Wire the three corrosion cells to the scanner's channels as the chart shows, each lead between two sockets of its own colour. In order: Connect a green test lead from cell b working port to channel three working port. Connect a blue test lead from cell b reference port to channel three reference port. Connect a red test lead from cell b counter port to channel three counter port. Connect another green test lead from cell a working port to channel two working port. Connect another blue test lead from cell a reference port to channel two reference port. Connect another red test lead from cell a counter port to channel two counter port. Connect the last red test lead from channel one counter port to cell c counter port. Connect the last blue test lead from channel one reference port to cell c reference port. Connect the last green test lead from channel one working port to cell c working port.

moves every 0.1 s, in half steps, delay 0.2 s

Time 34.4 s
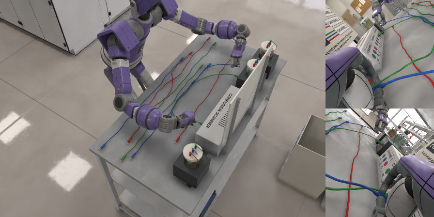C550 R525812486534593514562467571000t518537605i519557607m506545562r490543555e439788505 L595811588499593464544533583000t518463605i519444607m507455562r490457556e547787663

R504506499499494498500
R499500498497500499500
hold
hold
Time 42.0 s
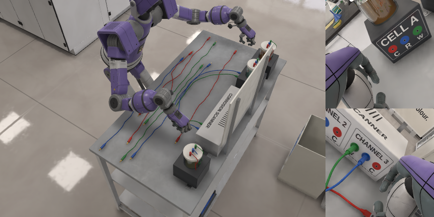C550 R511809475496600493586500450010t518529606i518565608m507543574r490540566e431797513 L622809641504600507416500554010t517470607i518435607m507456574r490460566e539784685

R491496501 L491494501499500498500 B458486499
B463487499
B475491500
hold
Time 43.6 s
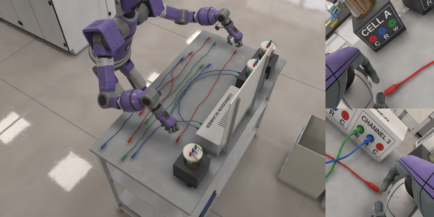C550 R497814477496600493586500449010t518529606i518565608m507543574r490540566e415797518 L604815644504600507416500554010t517470607i518435607m507456574r490460566e519786688

R536548483 L507542488
R525542488 L503536493
R513534494 L501526497
R505524497 L500520500
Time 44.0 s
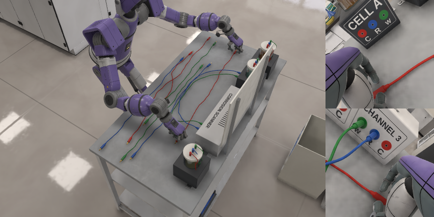C550 R506824473496600493586500449010t518529606i518565608m507543574r490540566e423797520 L606825640504600507416500554010t517470607i518435607m507456574r490460566e519789684

R502514499
L500506500i500500501
hold
Rt499500500i499501501
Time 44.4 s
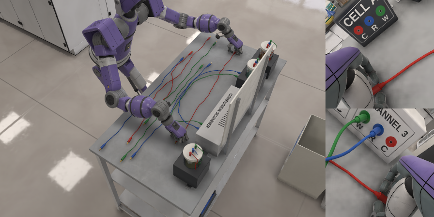C550 R508827472496600493586499449009t518529606i518564607m507543574r490540566e425797521 L606827640505600506416500554009t517470606i518436607m507456574r490460566e518790683

Rt500503500i500498501 Lt500497500i500502501
Rt500505500i500496501 Lt500495500i500504501
hold
R498504501i500496501 L498504501i500504501
R498502501t500502500i501496501 L497502499i500504501
R498500501i501496501 L497500499t500499500i500504501
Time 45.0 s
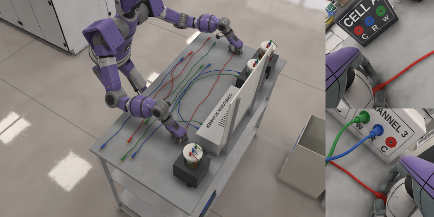C550 R508827472497600492586499449004t518533606i518561607m507543574r490540566e425797521 L606827640505600506416501554004t517466606i518439607m507456574r490460566e518790683

R499494503t500501499i500497499 L497494499t501499499i501503499
R500482507t501510494i501490494m500500497r500501498 L495484496t502490494i502510494m500500498r500500498
R501464512500498500500t502518488i503484488r500500497 L493468493500504500500t503482488i504516488m500500497r500500497
R497446521499484496500t503520487i504483487m500500497r500500497 L488450489498518497500t503480487i504517487m500500497r500500497
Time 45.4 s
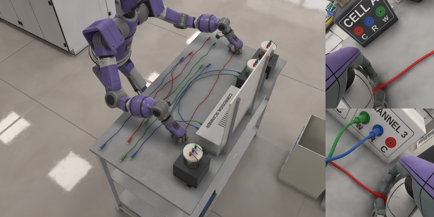C550 R508827472496600493586500449002t518534607i519558608m507543574r490540566e425797521 L606827640504600507416500554002t517466607i518442608m507456574r490460566e519790683

R491432530500468490500t503520488i504481487m500500497r500500497 L481438486495536496500t502480488i504519487m500500497r500500497
R484418545499454488500t503519489m500500497r500500497 L475424485495548496500i504519488m500500497r500500497
R478412556501448487500m500500497r500500497 L473416485492554496500t502481489m500500497r500500497
R471410563500446486500m500500497r500501497 L471412489492556496500i504519487m500500497r500499497
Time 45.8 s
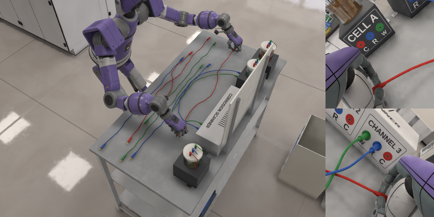C550 R507816477500600492592496460000t518537604i519557607m507544571r490540562e422796518 L603817638507600504424502565000t518463604i519443607m507456570r490460562e519787686

R468418563500448486500 L468416492492556496500
R469434557501454487500m500500497r500501497 L471424496492550496500i504519486m500500497r500499497
R474452544502464492500 L477440499493540497500
R485472525502480496500i504480486m500500497r500501498 L487466499496522498500
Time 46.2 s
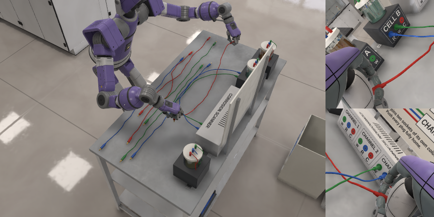C550 R502798489513599493599486496000t518537605i519557607m507544567r490541558e414793514 L597800635511599496455508589000t518463605i519443607m507456566r490459559e522780690

L497488499m500499498r500499499
R499498503 L500498500
Rm500501499r500501500
R500500500
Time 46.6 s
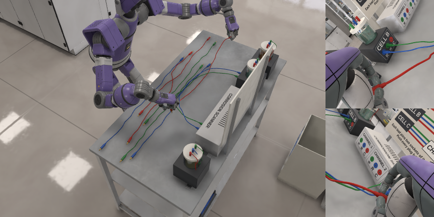C550 R499791495518598496598482512000t518537605i519557607m507544563r490542556e412791513 L594791634512599491472512595000t518463605i519443607m507456564r490458556e524777691

hold
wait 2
R502500499
hold
hold
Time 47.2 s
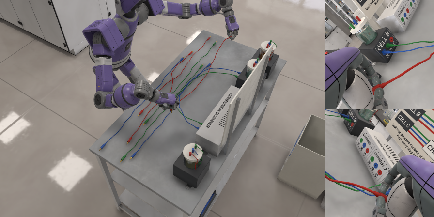C550 R499791496518598496598482512000t518537605i519557607m507545563r490543556e412791513 L594791634512599491472512595000t518463605i519443607m507455563r490457556e524777691

hold
B501498500
B503493500
B506486500
B508479500
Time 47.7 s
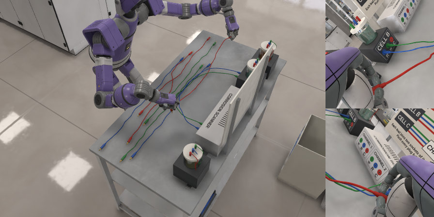C550 R499791495518598496598482512000t518537605i519557607m507545563r490543556e412791513 L594791634512599491472512595000t518463605i519443607m507455563r490457556e524777690

B511473500
R499502498 B513469500
Lt502481489i504520485 B513467500
B513467500
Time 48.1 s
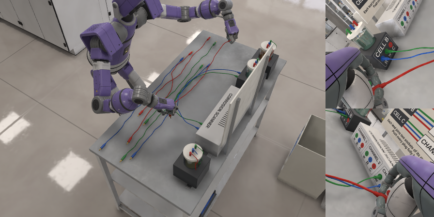C550 R497791485518598496598482512000t518537605i519557607m507545563r490543556e410791504 L592791624512599491472512595000t518463605i519443607m507455563r490457556e522777682

B513468500
B511471500
Rt503519490i504480485 B509476500
B507482500
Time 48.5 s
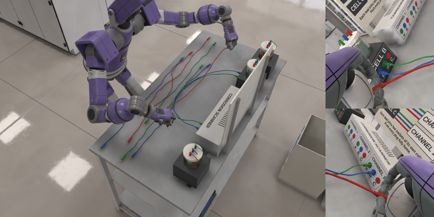C550 R494791470518598496598482512000t518537605i519557607m507545563r490543556e407791490 L588791609512599491472512595000t518463605i519443607m507455563r490457556e519777667

B505490500
hold
hold
hold
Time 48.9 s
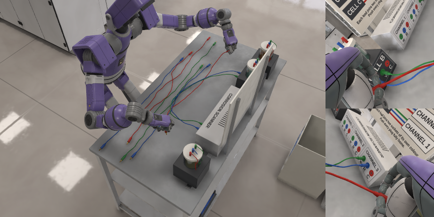C550 R492792463518598497598482512000t518537605i519557608m507545563r490543556e405791481 L587791602512599491472512595000t518463605i519443607m507455563r490457556e517777658

hold
hold
hold
hold
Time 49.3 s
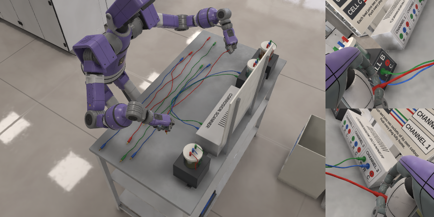C550 R492791463518598496598482512000t518537605i519557608m507545563r490543556e405791481 L587791602512599491472512595000t518463605i519443607m507455563r490457556e517777659

R518512512499486496500 L494512480499516498500
R538526525499470491500 L490526456495534496500
R559538533499458488500 L487536439494548495500
R566546537498450487500 L486542432494554495500
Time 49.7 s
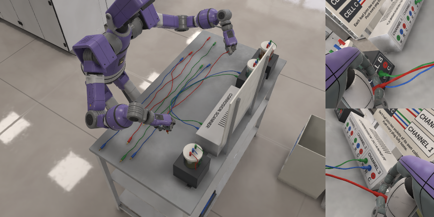C550 R495793465520598497596480519000t518537605i519557608m507545563r490543556e406791481 L586793599512599489479513597000t518463605i519443607m507455563r490457556e518777658

R570552539499444484500 L486546430494556495500
R571554537499444484500 L488548433492556496500t502482490i504520484
R566552530500450486500 L493548437492554496500
R559552523498454487500i504480484 L498550441494552495500
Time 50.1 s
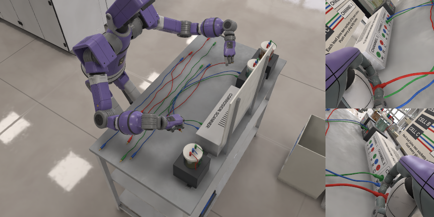C550 R509803473529595506580472553000t518537605i519557608m507545563r490543556e416793484 L583802585510598480519518597000t518463605i519443607m507455563r490457556e522780646

R545544513498462489500 L503542454496542493500
R531536506499472491500 L506534469497532495500
R516520502499484496500 L503520486498518497500
R506506501 L501506497
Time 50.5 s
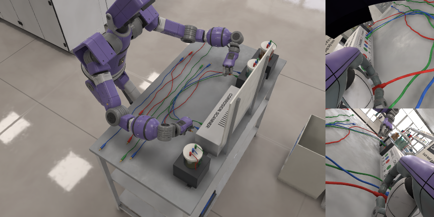C550 R521813478534593516557466575000t518537605i519557607m507545563r490543556e431790486 L583812573505596473551521583000t518463605i519444607m507455563r490457556e528777630

hold
hold
hold
hold
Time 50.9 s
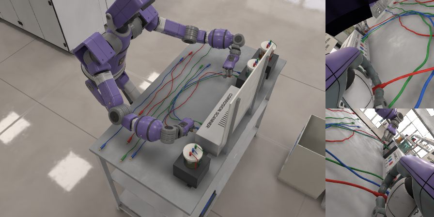C550 R522815478535592517553466578000t518537605i519557607m507545563r490543556e435789486 L583813572504596472556521580000t518463605i519444607m507455563r490457556e530775626

hold
R497500499
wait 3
R502502499502498499500 L502504499512500492500
R503504498503496498500t504518490i505480483 L503506498522498483500
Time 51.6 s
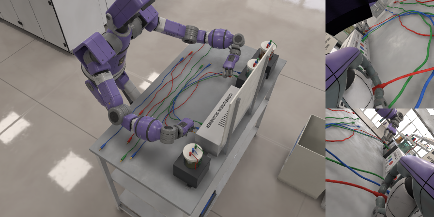C550 R522815478535592517553466577000t518537605i519557607m507545563r490543556e435789486 L583813572504596472555521581000t518463605i519444607m507455563r490457556e530775626

R503506498503494498500 L505508497527498479500
R503506498503494498500 L505510497527498479500
R505504497505494497500 L505508497527498479500
R505504497505494497500 L506508498526498478500
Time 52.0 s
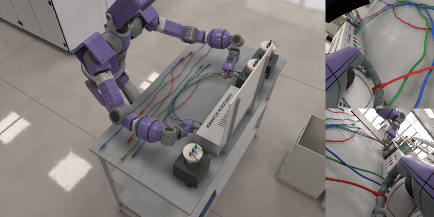C550 R523816478535592520551464578000t519537605i519556607m507545563r490543556e436788486 L584815572514598485556505583000t518463605i519444607m507455563r490457556e529776627

R503506498503496498500 L506506498527500479500
R503506498502496499500 L507506496527500479500
R503504498 L507506493527498479500
R503504498 L507506493525498480500
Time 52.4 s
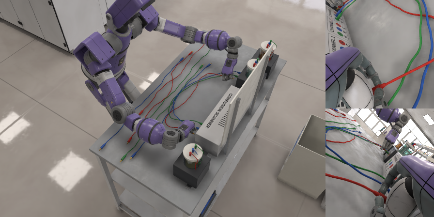C550 R523817477536590524547460579000t520537605i519556607m507545563r490543556e439786486 L586816573529595505554479582000t518463605i519444607m507455563r490457556e529777628

L510506493519500485500t503482491i505520483
R503502498 L513506491510500490500
R507502496 L513504491
R510500493 L513502491
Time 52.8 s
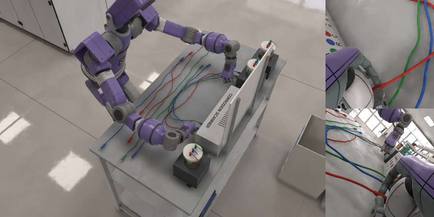C550 R524818477536590525546460579000t520537605i519556607m507545563r490543556e440785486 L588817572542588521549458577000t518463605i519444607m507455563r490457556e529776625

R510500493 L512502492
R508500494 L508500494
R507500496 L507498496
R507500496 L507500496
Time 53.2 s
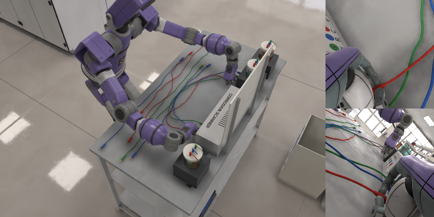C550 R526818476536590525546460579000t520537605i519556607m507545563r490543556e443782486 L591818570544587523548456576000t518463605i519444607m507455563r490457556e530775622

R507500496498502497500 L505498494499500498500
R505498494498506494500t501518490 L507496493497502495500
R505496494496510491500 L507494493494504492500
R505494494493514490500 L507490493493506490500
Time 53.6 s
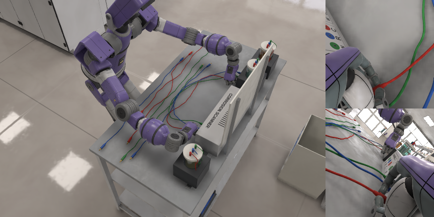C550 R527818475537590524545460580000t521537605i519556607m507545563r490543556e445781486 L592818570544587523548456576000t519463605i519444607m507455563r490457556e530775620

R504492492492516488500 L506488491492506488500
R505490494494516487500 L507486488492506488500
R505492494494516487500t499518491 L508488490493504490500
R507494493493516490500 L504494492493504493500
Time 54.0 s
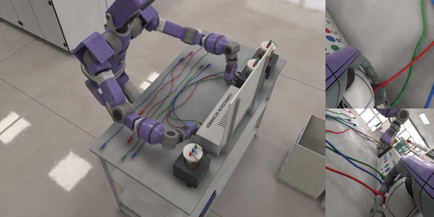C550 R527817475545588517550460577000t521537605i519556606m507545563r490543556e438787487 L592817569550585518548456575000t520463605i519444607m507455563r490457556e529776624

R505496494496510493500 L505496494494504495500t498482491
hold
L505498497500500500500
hold
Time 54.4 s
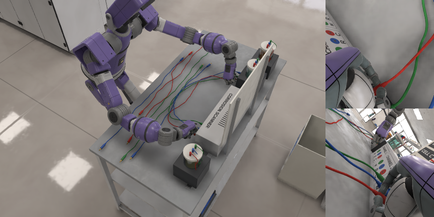C550 R528815474552585508554460574000t522537606i519556607m507545563r490543556e433792489 L593816568556582512548456576000t521463606i519444607m507455563r490457556e528778626

R503500498 L503498498
R495498503501500502500 L493496504498500504500
R487498509502496506500t498518490 L483496511494500509500
R482498512505492514500 L481498515488500518500
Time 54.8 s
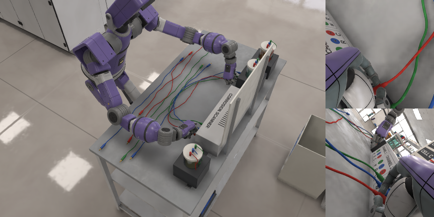C550 R528815474552585508554460574000t522537606i519556607m507545563r490543556e433793489 L593816568556582512548456576000t521463606i519444607m507455563r490457556e528778627

R480496513506488520500 L486496512481500525500
R483496511505488521500 L490496510477500527500
R485500510503488519500 L491496508479500529500
R490500507503492512500 L491498508479500529500
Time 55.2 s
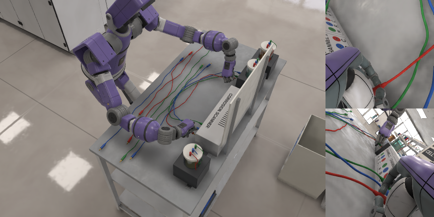C550 R525815476544589513554462575000t520537606i519556607m507545563r490543556e432792488 L589815570546589504552469579000t519463606i519444607m507455563r490457556e528778630

L490496507479500529500
L490496510479500529500
L491496508477500527500
L491498508477500527500
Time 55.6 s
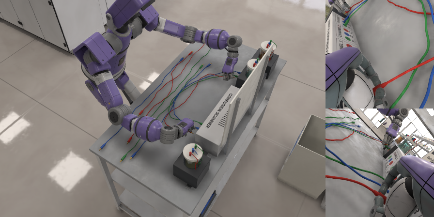C550 R522815478535592517553466578000t520537606i519556607m507545563r490543556e434789486 L586815571526596489557493582000t519463606i519444607m507455563r490457556e528777629

L491496508481500525500
L495496506490500517500
hold
Rt498518490
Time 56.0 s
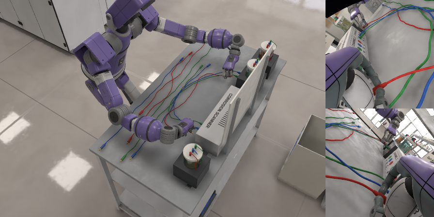C550 R522815478535592517553466578000t520537606i519556607m507545563r490543556e434789486 L584814572507596474555518581000t519463606i519444607m507455563r490457556e529776627

L499502498500500500500
hold
L500500500
hold
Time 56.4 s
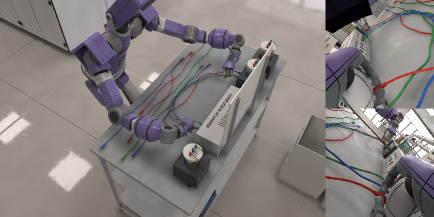C550 R522815478535592517553466578000t519537606i519556607m507545563r490543556e434789486 L583814572504596473555521581000t519463606i519444607m507455563r490457556e530775626

R501500502 Lt499482490i505520482
hold
hold
hold
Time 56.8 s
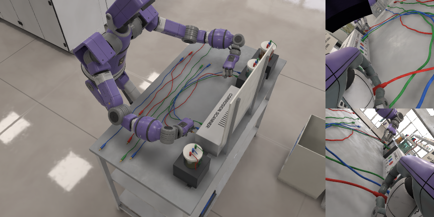C550 R522815478535592517553466578000t518537605i519557607m507545563r490543556e434789486 L583814572504596473555521581000t519463606i519444607m507455563r490457556e530775626

R502502499501496497500 L502504499512502489500
R503504498502494496500 L504508499523504480500
R502506496502492496500i505479482 L505510497528504476500
R503506498501490494500 L508508497528504476500
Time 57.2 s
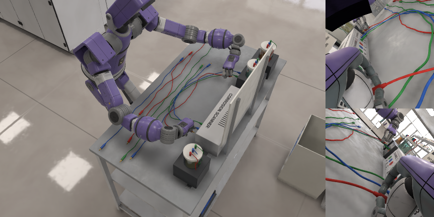C550 R522815478535592518552465578000t518537605i519557607m507545563r490543556e435789487 L584814572507597476556516581000t518463606i519444607m507455563r490457556e529775627

R505506497501490494500 L506508498528504476500
R505506497502492496500 L508508497529504475500
R503506498502492496500 L507510496529504475500
R503506498501492494500 L505506494528504476500
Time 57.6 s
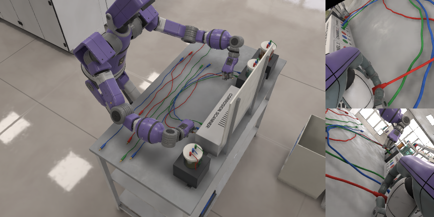C550 R523816478537590521545462581000t518537605i519557607m507545563r490543556e438787486 L585816573524597495559490580000t518463606i519444607m507455563r490457556e529776627

R502506496502494496500 L507506496528504476500
R505504497501496497500 L508508494526504475500
R505504497 L512508492519502482500
R503504498 L516506492510502490500
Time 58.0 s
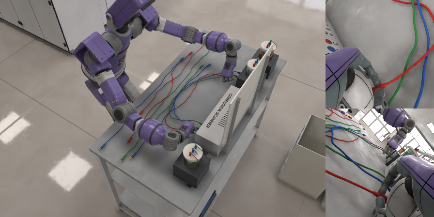C550 R524818477539589525539459582000t518537605i519557607m507545563r490543556e441784486 L588817573541590515557462573000t518463605i519444607m507455563r490457556e529776626

R507502496 L515504490
R510502493 L513504491
R510500493 L512500492500500500500
R508500494 L508500494
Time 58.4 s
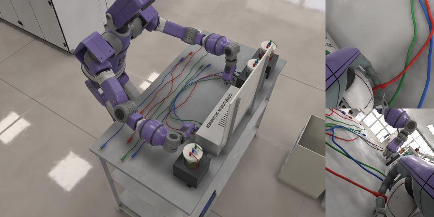C550 R525818476539588525538459583000t518537605i519557607m507545563r490543556e443783486 L591819571549584522554451568000t518463605i519444607m507455563r490457556e530775622

R507500496 L505500494
R507500496 L507500496
R507498496499502498500 L507498496499502498500
R505498497498504497500 L505498494498502497500
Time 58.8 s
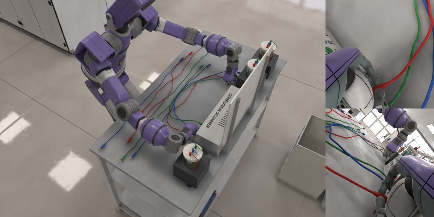C550 R527819475539588525539459583000t518537605i519557607m507545563r490543556e446780486 L593819570549584522554451568000t518463606i519444607m507455563r490457556e531774620

R505496497496512491500 L503496493496504493500t500483492
R505492497494518487500 L502490492492508491500
R505488494494520487500 L500486490492508491500
R505484494495518489500 L502486489492506491500
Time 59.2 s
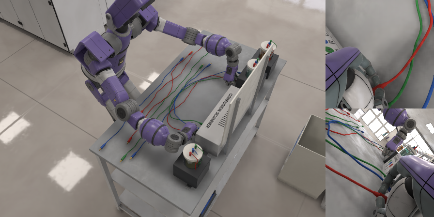C550 R528818475543588522540460582000t518537605i519556607m507545563r490543556e444782486 L593818569551583521554450568000t518463606i519444607m507455563r490457556e530774621

R505486494495518489500 L504486488493506490500
R505488494495516489500 L504488488493506490500
R504492495497510492500 L503490491494504495500
Lt501481490
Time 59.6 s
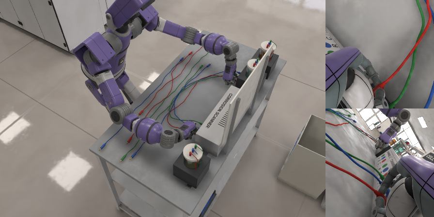C550 R528816474551585512548460578000t518536606i519557607m507545563r490543556e435790488 L593817568557581514554450568000t518464606i519443607m507455563r490457556e529776625

L502496496
R501496494499502498500
hold
hold
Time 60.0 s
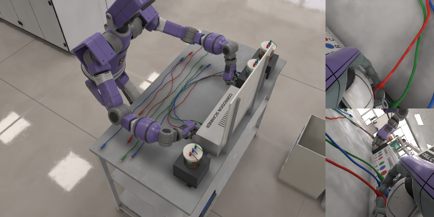C550 R529816474554584509550459576000t518536606i519557607m507545563r490543556e434792489 L593816567559580511554451568000t518464607i519443607m507455563r490457556e529776625

R501496494492504488500 L502498496491506487500
R501496497485506478500 L502498496484512477500
R502494496483508475500 L501498497483514475500
R502496496486510476500 L502496496485514478500
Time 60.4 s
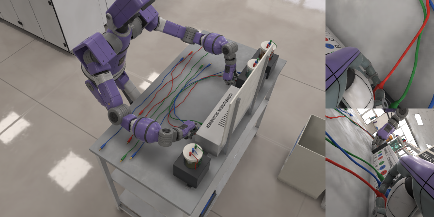C550 R529816474556582507550460577000t518536606i519557607m507545563r490543556e432793490 L593816567562578509554450568000t518464607i519444607m507455563r490457556e528777627

R504496495487512477500 L505496497485514481500
R504498495488510482500 L505496497487512485500
R506498491494504492500 L508496494494504492500
R509498489501500502500 L512496492500498500500
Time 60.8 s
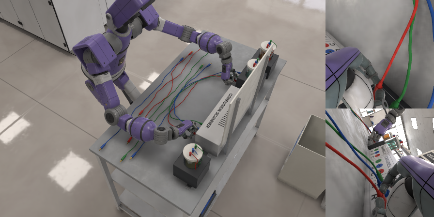C550 R530816474569572495548460578000t518536606i519556607m507545563r490543556e427800494 L594816566573568494553449568000t518465607i519444607m507455563r490457556e525781636

R513498487502500503500 L514498488502498503500
R515498487501500502500 L517498489501498502500
R514500488 L517498489
R513498487 L517496489
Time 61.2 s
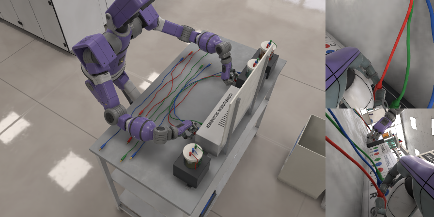C550 R531816473570571493548460578000t518536606i519556607m507545563r490543556e428799494 L595816566574567493553449568000t518465607i519444607m507455563r490457556e525781635

R514498485 L518496488
R517498486 L520496487t502478485i503519488
Rt503521487i504481488
hold
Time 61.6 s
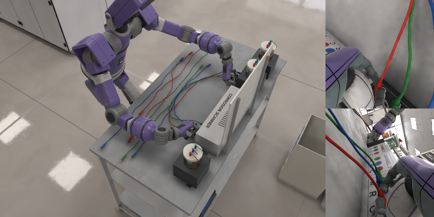C550 R531816473570571494548460578000t518535606i519556606m507545563r490543556e429799494 L595816565574567493553449568000t518465606i519444606m507455563r490457556e525781634

Lt501482490i503519487
hold
Rt501515492i503487492 L507498488t500486493i502515491
R503494493t500505498i501495498 L502496492t500495498i501506498
